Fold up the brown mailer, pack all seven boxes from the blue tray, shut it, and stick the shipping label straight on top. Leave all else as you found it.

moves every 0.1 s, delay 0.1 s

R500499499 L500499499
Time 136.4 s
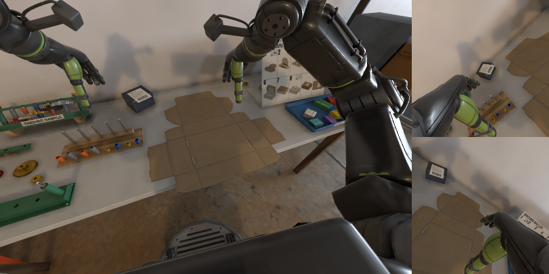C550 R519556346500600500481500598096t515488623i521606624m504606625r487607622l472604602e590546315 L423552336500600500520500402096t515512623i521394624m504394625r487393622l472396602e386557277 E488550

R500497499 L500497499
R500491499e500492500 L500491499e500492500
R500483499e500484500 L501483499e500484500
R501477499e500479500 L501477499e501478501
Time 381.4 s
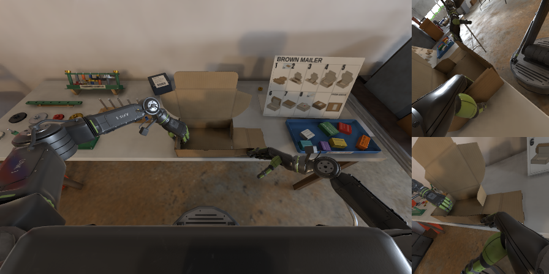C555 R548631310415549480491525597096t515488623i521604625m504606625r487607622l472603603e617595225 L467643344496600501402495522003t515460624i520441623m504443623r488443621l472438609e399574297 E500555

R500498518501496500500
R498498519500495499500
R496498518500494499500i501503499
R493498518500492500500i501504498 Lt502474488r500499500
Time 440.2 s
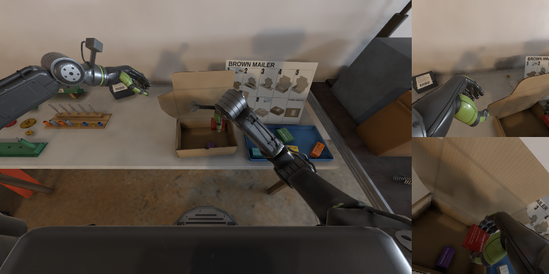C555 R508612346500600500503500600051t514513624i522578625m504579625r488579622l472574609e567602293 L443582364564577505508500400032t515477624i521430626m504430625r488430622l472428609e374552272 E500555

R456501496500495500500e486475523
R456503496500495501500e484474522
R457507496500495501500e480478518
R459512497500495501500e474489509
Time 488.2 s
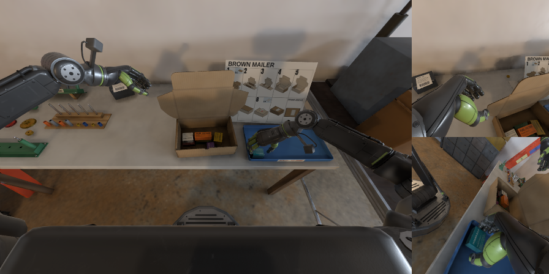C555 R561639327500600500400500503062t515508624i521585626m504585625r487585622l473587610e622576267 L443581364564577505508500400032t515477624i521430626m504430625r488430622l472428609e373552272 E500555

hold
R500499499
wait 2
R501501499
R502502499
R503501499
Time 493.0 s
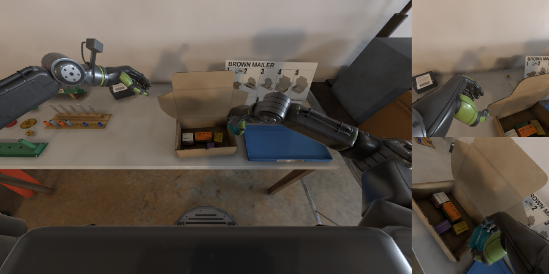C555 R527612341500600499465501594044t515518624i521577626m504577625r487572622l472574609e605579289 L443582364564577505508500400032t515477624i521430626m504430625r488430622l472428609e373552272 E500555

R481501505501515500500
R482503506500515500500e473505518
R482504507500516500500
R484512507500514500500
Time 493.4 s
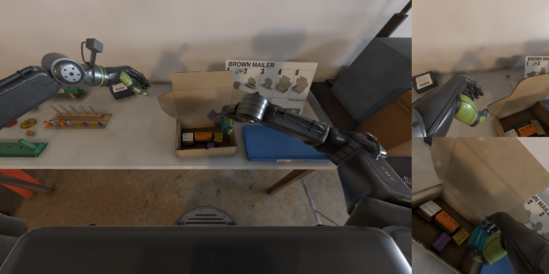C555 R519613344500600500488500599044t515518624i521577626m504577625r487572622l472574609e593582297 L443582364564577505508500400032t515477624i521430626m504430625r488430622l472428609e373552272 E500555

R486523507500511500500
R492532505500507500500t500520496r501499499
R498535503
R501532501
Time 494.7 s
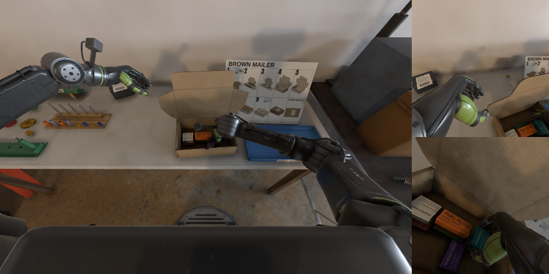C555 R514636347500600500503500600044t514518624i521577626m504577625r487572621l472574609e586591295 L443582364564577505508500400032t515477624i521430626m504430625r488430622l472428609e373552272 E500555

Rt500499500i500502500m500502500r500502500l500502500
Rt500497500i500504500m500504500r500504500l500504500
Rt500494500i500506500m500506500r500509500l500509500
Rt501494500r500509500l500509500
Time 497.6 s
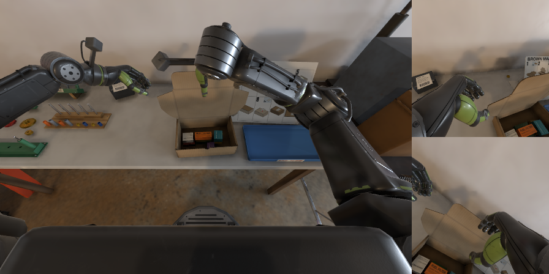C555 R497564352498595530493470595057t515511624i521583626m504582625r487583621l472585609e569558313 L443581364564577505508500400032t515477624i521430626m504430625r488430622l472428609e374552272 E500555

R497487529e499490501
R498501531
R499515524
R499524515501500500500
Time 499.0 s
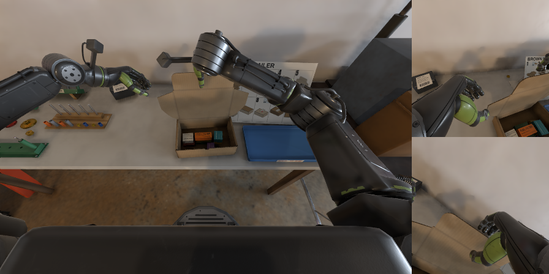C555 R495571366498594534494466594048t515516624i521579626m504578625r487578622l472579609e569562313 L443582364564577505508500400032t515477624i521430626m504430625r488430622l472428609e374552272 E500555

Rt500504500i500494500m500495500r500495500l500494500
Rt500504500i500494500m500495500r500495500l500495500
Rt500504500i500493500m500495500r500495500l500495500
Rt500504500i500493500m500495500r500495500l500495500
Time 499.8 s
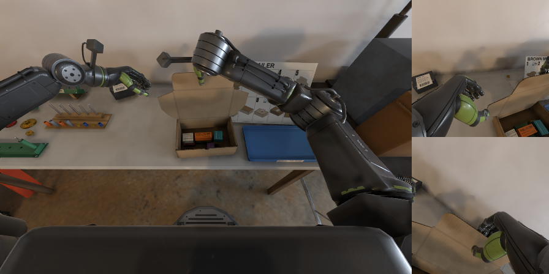C555 R495571366498594534493466594024t515526625i521563626m504565625r487566622l472566609e569562313 L443582364564577505508500400032t515477624i521430626m504430625r488430622l472428609e374552272 E500555

Rt500505500i500493500m500495500r500495500l500495500
Rt500505500i500493500m500495500r500495500l500495500
Rt500505500i500493499m500495500r500495500l500495500
Rt500505500m500494500r500495500l501495500
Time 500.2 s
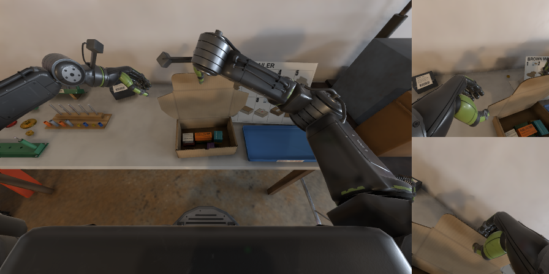C555 R495571366498594534493466594010t515532625i521555626m504559626r487559622l472560609e569562313 L443582364564577505508500400032t515477624i521430626m504430625r488430622l472428609e374552272 E500555

Rt500506500m500494500r500495500l501495500
Rt500506500i500499500m500494500r500495500l500496500
R501499498502500500500t500508497i499495498m500498498r500492500l500494500
R502500495507500501500t502519492i499489495m500497497l501498499
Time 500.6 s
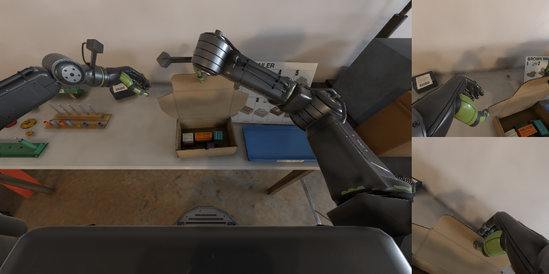C555 R495571366498594534493466594002t515536625i521552626m504553626r487554622l472555610e569562313 L443582364564577505508500400032t515477624i521430626m504430625r488430622l472428609e374552272 E500555

R502501491512500501500t504530485i498484492m500495496r501495498l502497499
R502501489514500502500t504532484i498485492m500495497r501494497l502497499
R502501489514500502500i497484492m500494497l501497499
R502502491514500501500t503531485r501495498
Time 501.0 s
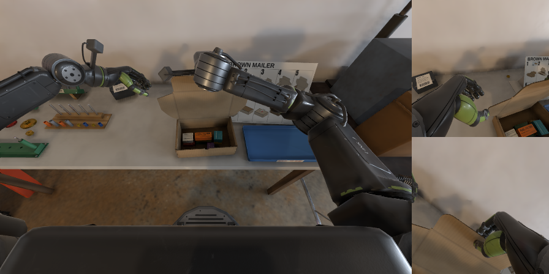C555 R495572364496588547493452588000t516537624i524549625m504551624r487551622l473554610e572566311 L443582364564577505508500400032t515477624i521430626m504430625r488430622l472428609e373552272 E500555

R501503491514501501500r502494498l500497499e506508497
R501504491514501502500i498482492l501497499e505508497
R501504491513500502500e505510497
R501506492512500502500e504511496
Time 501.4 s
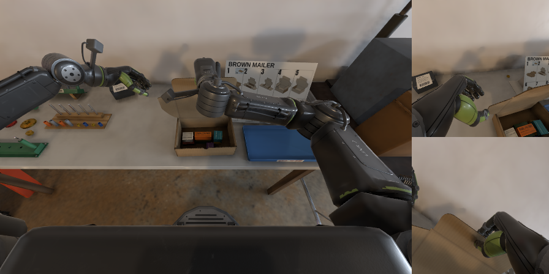C555 R495572361495576565494435576000t515538624i521551625m503551624r487550623l472555610e575569310 L443582364564577505508500400032t515477624i521430626m504430625r488430622l472428609e374552272 E500555

R501507493512501502500
R501508493512501502500
R501509494511501501500
R502510495511500501500
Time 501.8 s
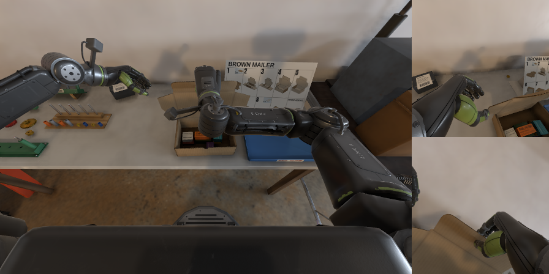C555 R495573358494562578496421562000t515538624i522551625m503551624r488550623l472554610e576574308 L443582364564577505508500400032t515477624i521430626m504430625r488430622l472428609e373552272 E500555

R502510495510500501500
R501508498
R501505501501501501500t504529486r501493496
hold
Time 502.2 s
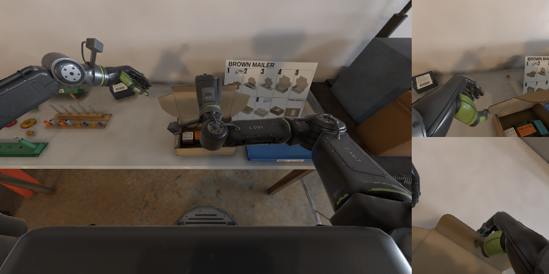C555 R496574356493552585496415552000t515538624i522550625m503551624r488550623l473554609e577576307 L443582364564577505508500400032t515477624i521430626m504430625r488430622l472428609e374552272 E500555

hold
R501507499503502501500
R501510496506503501500
R501511498508502501500e495507499
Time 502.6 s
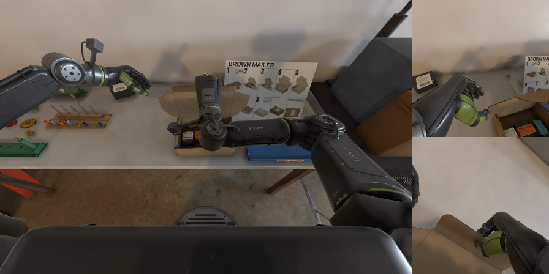C555 R496575356493550586497414550000t515538624i522550625m503551624r487551622l473554609e577577307 L443582364564577505508500400032t515477624i521430626m504430625r488430622l472428609e374552272 E500555

R500510501508501501500
R501509502508501501500
R501509502507501501500
R501509502507501501500
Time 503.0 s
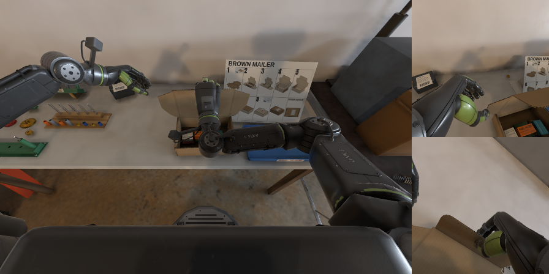C555 R496577356494537593498407537000t515538624i522550625m503551624r487551622l473553609e576580306 L443581364564577505508500400032t515477624i521430626m504430625r488430622l472428609e374552272 E500555

R501509503508501501500
R501510503508500501500
R501511502507500500500
R501511502507501500500
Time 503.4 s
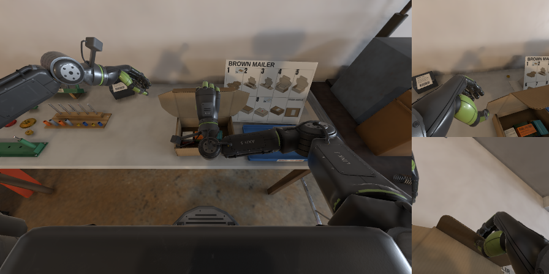C555 R496579356494527596499404527000t515538624i522550625m503551624r487551622l473553609e576582305 L443581364564577505508500400032t515477624i521430626m504430625r488430622l472428609e374552272 E500555

R501511501506501501500
R501511501506500501500e495504499
R501511501506500501500
R501510501506501501500
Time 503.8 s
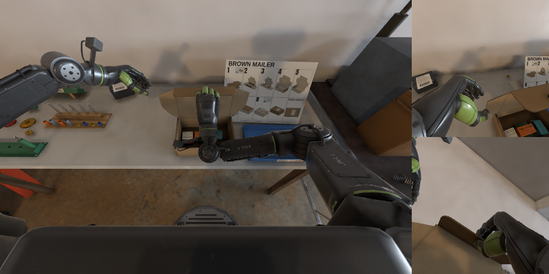C555 R496582357494515599500401515000t515538624i522550625m503551623r487550622l473552609e574584304 L443581364564577505508500400032t515477624i521430626m504430625r488430622l472428609e374552272 E500555

R501511501506501501500
R501511502506500500500
R501511503505500500500
hold
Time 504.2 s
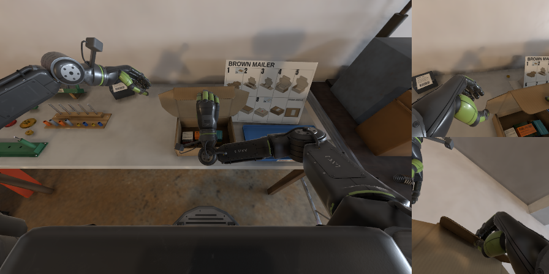C555 R496585357494505600500400505000t515538624i522550625m504551623r487550622l473551609e572587303 L443581364564577505508500400032t515477624i521430626m504430625r488430622l472428609e374552272 E500555

Rt504529487m501496498
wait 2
Rt502515494i498491496m500498499r501497498
Rt500500499i500499500m499500500r500499500
Rt500498500i500502500m500502500r500502500l500502500
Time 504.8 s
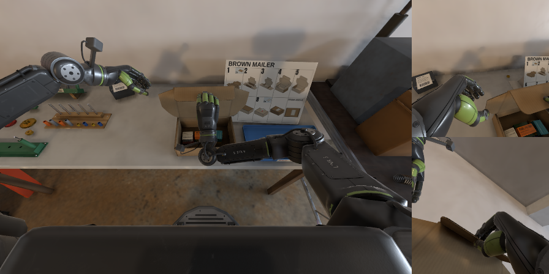C555 R495586357494503600500400503000t515538624i521550625m504551623r487550622l473551609e572587303 L443581364564577505508500400032t515477624i521430626m504430625r488430622l472428609e374552272 E500555

R501502501t500496500i501506501m500504500r500504500l500505500
R501502501500501500500t500490500i500512500m500511501r499515499l499513500
Rt500482500i501521498m500517501r500524499l499520501
Rt500487500i500524495r500518499l499517501
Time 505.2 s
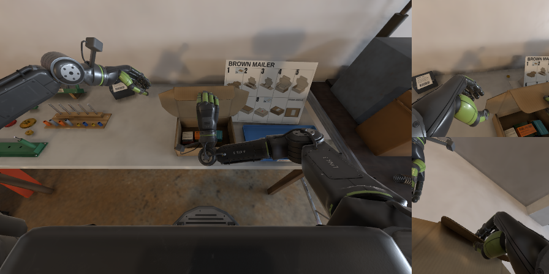C555 R495587357494503600500400503016t515530624i522560627m504560624r487561622l473561609e572588303 L443581364564577505508500400032t515477624i521430626m504430625r488430622l472428609e374552272 E500555

R501500500i499521495m501514500r501509500l500511500
Ri499509499m501511500l500505500
Ri499497502l501503500
R501493500497500500500i500492503m500499500l501502500
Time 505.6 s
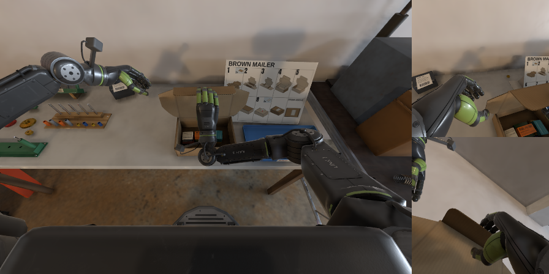C555 R495587357495503600500400503046t515519624i521582623m504579625r488576622l472577609e572588303 L443581364564577505508500400032t515477624i521430626m504430625r488430622l472428609e374552272 E500555

R501483502492500500500m500495501r500499500
R502475497488500500500l500500499e508485505
R502472487485500500500l500499500e509484505
R506474478484499499500l499499500e510488503
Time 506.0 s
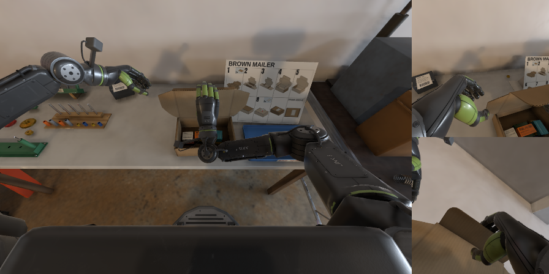C555 R496581356495517598500401517041t515519624i521575625m504575626r488575622l473578609e575583304 L443582364564577505508500400032t515477624i521430626m504430625r488430622l472428609e374552272 E500555

R510481471485498499500e513493500
R518488473486498500500e518494496
R525491482486497503500l500499500e527493492
R531495491485496505500e535491488
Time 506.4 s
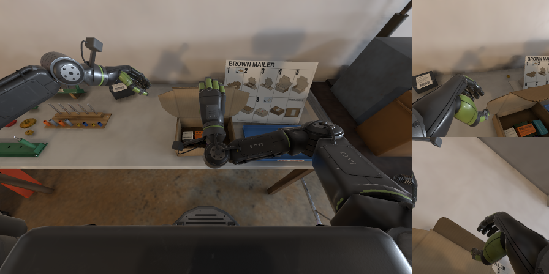C555 R501574345492540592499408540041t515519624i521575625m504575626r488575622l472577609e584580303 L443582364564577505508500400032t515477624i521430626m504430625r488430622l472428609e374552272 E500555

R533498497484495506500e541489484
R534498501485495506500e543486480
R534499503485495507500e545482476
R535500504485495507500e545479471
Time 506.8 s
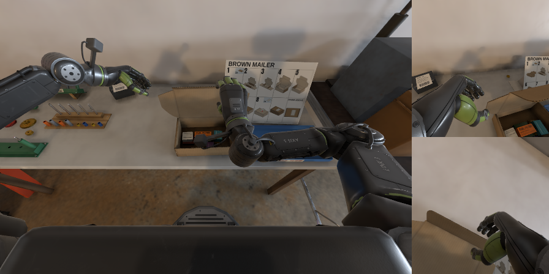C555 R514574344481558579503420560041t515519624i521574625m504575626r488575622l473577609e602573294 L443581364564577505508500400032t515477624i521430626m504430625r488430622l472428609e373552272 E500555

R535500505485495507500e543478466
R535500506485496508500e540476463
R534500506485496508500
R533501507485495507500
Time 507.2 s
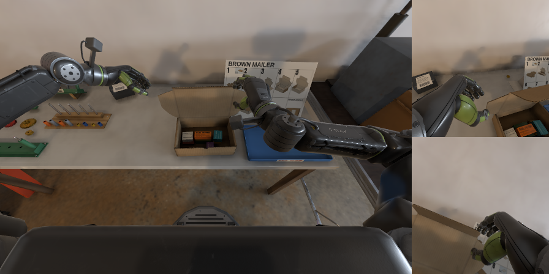C555 R529576346469572562506436577041t515519624i521574625m504575626r488575622l473577609e619564279 L443582364564577505508500400032t515477624i521430626m504430625r488430622l472428609e373552272 E500555

R531502509485495507500
R528502511485495507500
R525503514485495507500
R522504517485495508500
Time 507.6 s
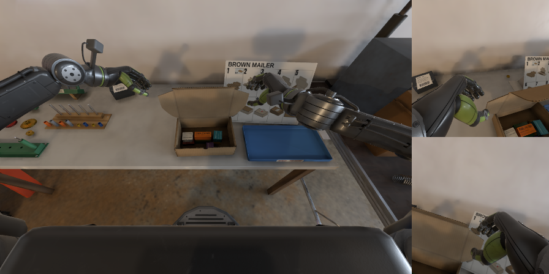C555 R541578350457580542506456590041t515519624i521574625m504575626r488575622l473577609e626556267 L443582364564577505508500400032t515477624i521430626m504430625r488430622l472428609e373552272 E500555

R518505520485495508500
R513505523485496507500
R509505526485496507500
R507506527485495507500
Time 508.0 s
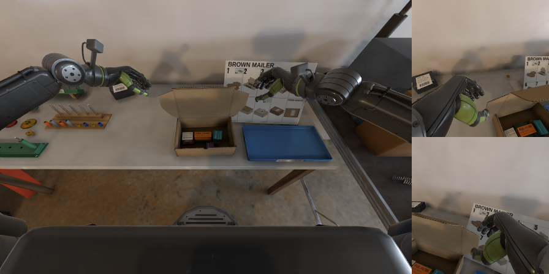C555 R548580359445581520503478598041t515519624i521574625m504575626r488575622l473577609e625554271 L443582364564577505508500400032t515477624i521430626m504430625r488430622l472428609e373552272 E500555

R505506525486495507500
R504505521489496506500
R503504516492498504500
R502502509495499502500
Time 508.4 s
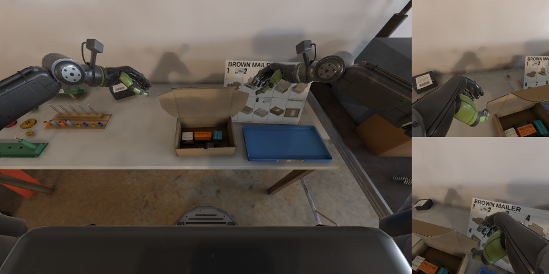C555 R550583369437577501498497600041t515519624i521574625m504575626r488575622l473577609e620555279 L443582364564577505508500400032t515477624i521430626m504430625r488430622l472428609e373552272 E500555

R501500503498499501500
hold
hold
R499500498500503500500 L503501500500498500500
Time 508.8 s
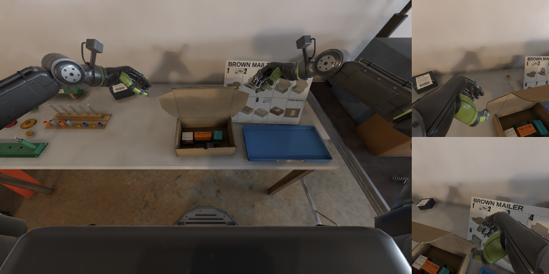C555 R550583371436576497496500600041t515519624i521574625m504575626r488575622l473577609e619555281 L443582364564577505508500400032t515477624i521430626m504430625r488430622l472428609e373552272 E500555

R497501497500505500500e502495498 L507503502500496500500
R495502496500506500500 L510505502500494500500
R494502496500507500500 L511505502500493500500
R493504496500508500500 L512507503500494500500
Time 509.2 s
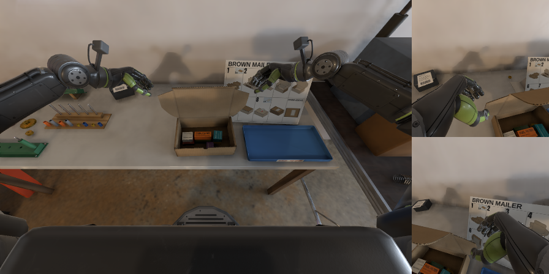C555 R548584370436576502504501600041t515519624i521574625m504575626r488575622l473577609e620553280 L446584365563577509515500401032t515477624i521430626m504430625r488430622l472428609e374553274 E500555

R491505497500507500500 L513510503500495500500
R488509498500505500500 L513511503
R487513499500503500500 L512512503
R487514500500502500500 L512512502
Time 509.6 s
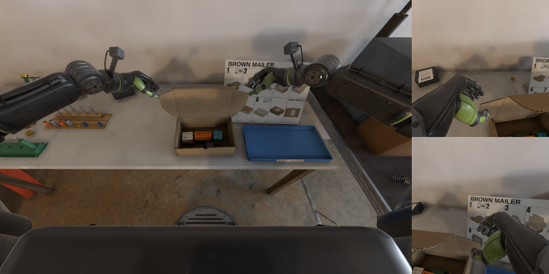C555 R544588370436576508513501599041t515519624i521574625m504575626r488575622l473577609e619555281 L451588367563577513520500402032t515477624i521430626m504430625r488430622l472428609e377555278 E500555

R488512501 L511511501500499500500
R490510501 L508508501
R494507500 L506506500
R497503499 L503503500
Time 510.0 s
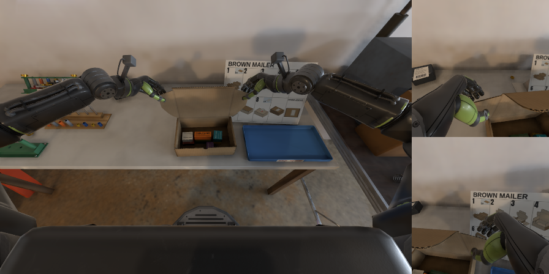C555 R540593370436576509514501599041t515519624i521574625m504575626r488575622l473577609e617557283 L455593368563577513521500402032t515477624i521430626m504430625r488430622l472428609e378557280 E500555

L501500499
hold
hold
Rt500504500i500495500m500494499r500495500l500495500 Lt500495500i500506500m500504500r500505500l500505500
hold
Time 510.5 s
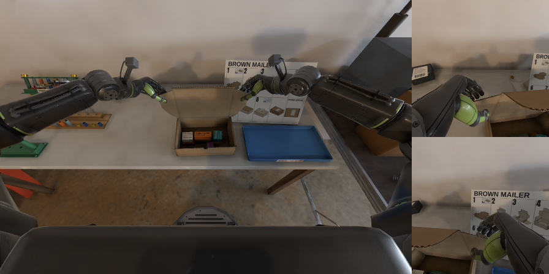C555 R539594370436576509514501599040t515519624i521574625m504575626r488575622l473576609e617557283 L456594368563577513521500402032t515477624i521430626m504430625r488430622l472428609e378557280 E500555

Rt500504500i500495500m500494500r500495500l500495500 Lt500495500i500506500m500504500r500505500l500505500
Rt500503500i500495500m499495500r500495500l500495500 Lt500496500i500506500m500504500r500505500l500506500
Rt500503500i500495500m499495500r500495500l500495500 Lt500496500i500506500m500504500r500505500l500506500
Rt500503500i500495500m500495500r500495500l500495500 Lt500496500i500506500m500504500r500505500l500506500
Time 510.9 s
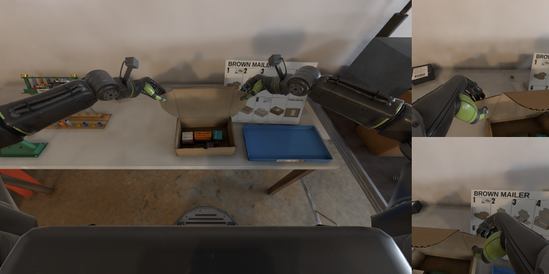C555 R539594370436576509514501599027t515524624i521566625m504566625r488566622l473568609e617557283 L456594368563577513521500402017t515470624i521440626m504436625r488438622l472437609e378557280 E500555

Rt500504500i500495500m500495500r500495500l500495500 Lt500496500i500506500m500504501r500505500l500506500
Rt500504500i500495500m500495500r500495500l500495500 Lt500496500i500506499m500504500r500505500l500506500
Rt500504500i500495500m500495500r500495500l500495500 Lt500495500i500507500m500505500r500506500l500506500
Rt500504500i500495500m500495500r500495500l500495500 Lt500495500m500505500r500506500l500505500
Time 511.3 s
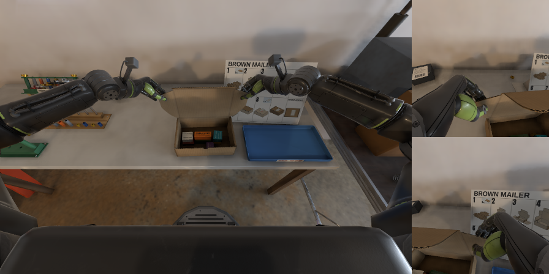C555 R539594370436576509514501599016t515529624i521560626m504559625r488560622l473562609e617557283 L456594368563577513521500402006t515465624i521447626m504441625r488444622l472444610e379557280 E500555

R500499499t500504500i500494500m500495500r500495500l500495500 Lt500495500m500505500r500500499
Rt500504500i500494500m500495500r500495500l500495500 Lt500500499m500505500r500499499
Rt500504500i500494500m500495500r500494500l500495500 Lt500497499i500503499m500501500r500502499l500503500
Rt500505500m500496500r500499500l500496500 Lt501485495i499509496m500502498r500502499l500504500
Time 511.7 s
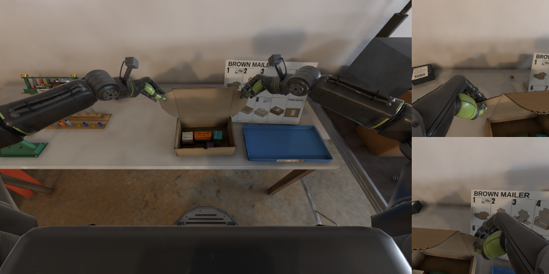C555 R539594370436576509514501599005t515534624i521553626m504553626r487554622l472556609e617557283 L456594368563577513521500402001t515465625i521450625m504447626r488445622l472448610e378557280 E500555

Rt500505500 Lt503473489i498514494m500505497r500503499
Rt500506498i500496498m500498499r500498499l500495500 Lt504466484i498518492m500507496r501504498
Rt501517494i499490496m501494497r501496498 Li500519491
Rt503527487i498484492m501491494r501495498 Lt505469485
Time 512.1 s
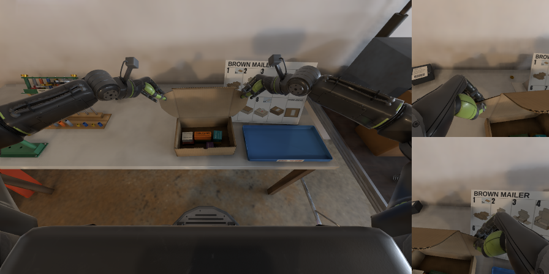C555 R539594370436576509514501599000t515537624i521550625m504552626r487554622l472550609e617557284 L456594368563577513521500402000t514461624i520450625m503447624r488445621l472451610e378557280 E500555

R500499499500501500500t504529485i498484492m501490494 L500499499500499500500
R499499497500506500500t504529486i497483492m501490495 L500499498500494500500e500498501
R499499496500511500500e500499500 L501499496500489500500
R498498494500514500500i497483492 L502499494500486500500
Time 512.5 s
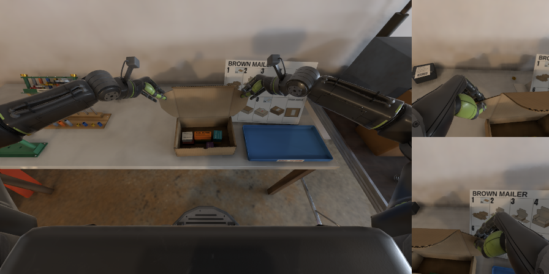C555 R539594370437577514522501597000t516538623i522549625m505551625r488553622l473549609e617557283 L456593367561577519529500404000t514461624i520450625m503447624r488445621l472451610e378556281 E500555

R497499494500514500500 L503499494500486500500
R496499494500514500500 L504500494500486500500
R496499494500514500500 L504499494500486500500
R495499494500514501500 L505499494500486500500
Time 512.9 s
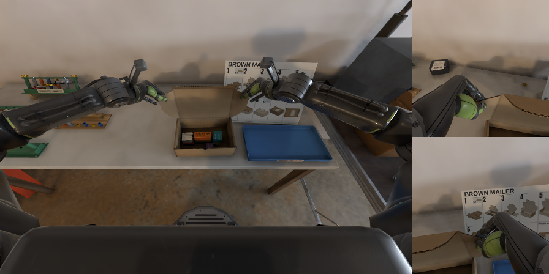C555 R538594369441577526540500592000t515538623i520549625m506551625r488554622l473549609e616559284 L456594366557577530547500412000t514461624i520450625m503447625r488444621l472451610e380558282 E500555

R495499494499514501500 L506499495500486500500
R494498494500514500500 L506499495500487500500
R494498494500512500500e490501512 L507499495500488500500
R493499494500510500500 L507499495500489499500t506471486i499520490r500505498
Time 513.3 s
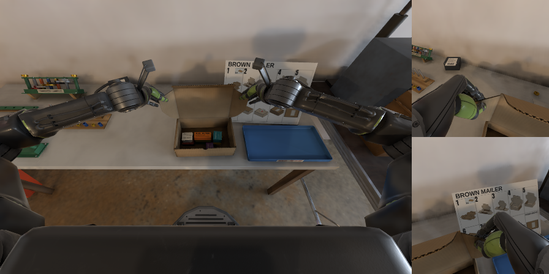C555 R537593367448577539560500580000t515538623i520549625m506551625r488554622l473549609e613560288 L457593365548577543566501425000t514461624i520450626m503447625r488444621l472451610e384560287 E500555

R493499494499509500500 L507499494500491499500
R493499495499509501500t505528487m499489494 L508499495500492500500e512499512
R493499495500509501500 L508499495499491500500
R492499494500509500500 L508499495499491500500
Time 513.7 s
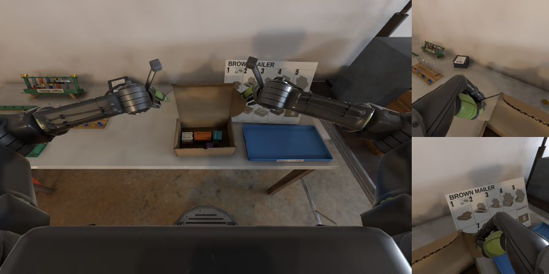C555 R536594366454577544570501572000t515538623i520550625m504551625r488553621l473549609e610561291 L458593363542577548575501433000t515460624i520449626m503447624r487446621l472451610e387562290 E500555

R492499493500509500500 L509499494500492500500i498522489
R492499493500508500500i499482491m502491495 L509499494500492500500
R492499494500508500500 L509499495500492499500
R492499495499507501500 L509498495500493499500
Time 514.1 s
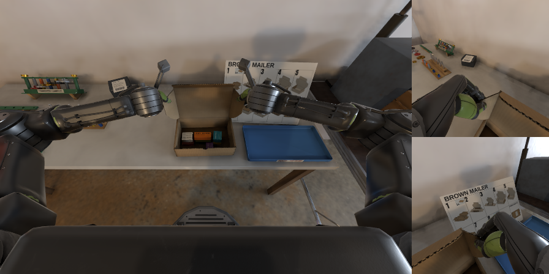C555 R534594363461576552580500560000t515539623i521551626m503550625r488551621l473549609e603563296 L460594361534577554584500446000t516460624i522448626m503448624r488447620l472451610e394563296 E500555

R492498495499505501500 L509498495500495500500
R492498495500504500500i498480490 L510498496500496500500i497523489m501506497r500501500
R491499495500504500500 L510499496500497500500
R491499496500504500500 L510499497500497500500t503472486i497525488
